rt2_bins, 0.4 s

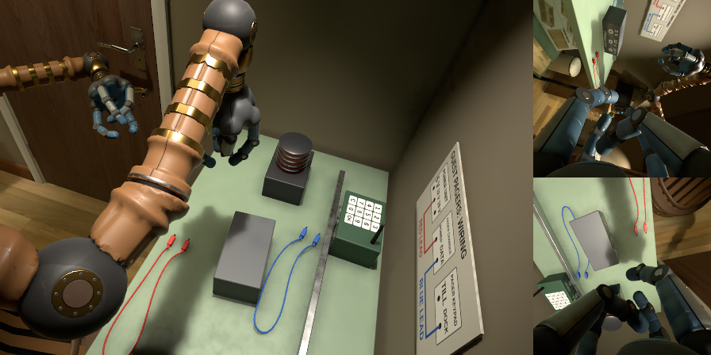R 674 -57 308, 0 0 -100, 0 100 0, 0, tips 0 34 122, 23 0 179, 0 42 179, -23 0 179. L 470 256 169, 31 -95 -10, 85 23 48, 0, tips 0 -34 122, 22 0 179, 0 -42 179, -22 0 179. Base. Camera 557 -592 832, 27 64 -72, 96 -26 13

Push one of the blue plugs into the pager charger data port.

0 128 128 128 128 128 128 255 128 128 128 128 128 128 128 128 128 128 128 128 128 128 128 128 128 128 255 128 128 128 128 128 128 128 128 128 128 128 128 178 96 166
